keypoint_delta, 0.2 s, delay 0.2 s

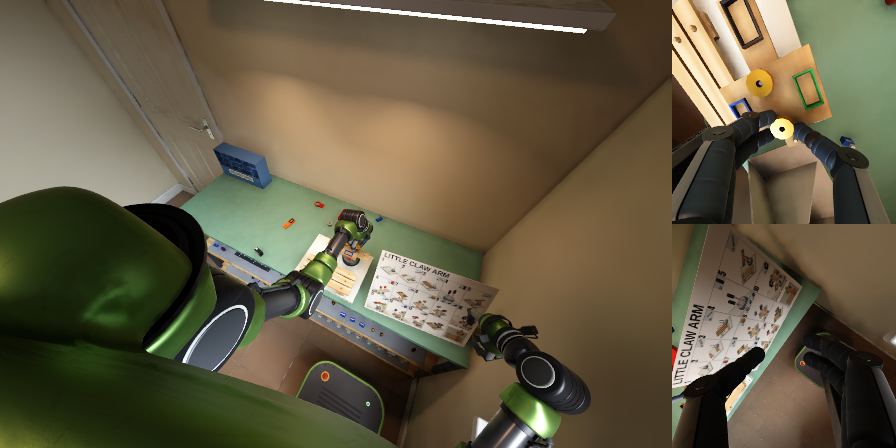R 384 673 138, 13 97 22, 21 19 -96, 41, tips 0 -30 145, 12 28 147, -12 29 147. L 101 877 545, -9 99 -6, 83 11 55, 18, tips 0 18 146, 12 -17 148, -12 -17 147. Base. Camera 1824, 0 79 61, 100 0 0

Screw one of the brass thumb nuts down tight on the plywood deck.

R500500500499499505501501496t500501500i500500500m500501500 L502500489486499494509503546t500483492i500514494m500514494 B500500500
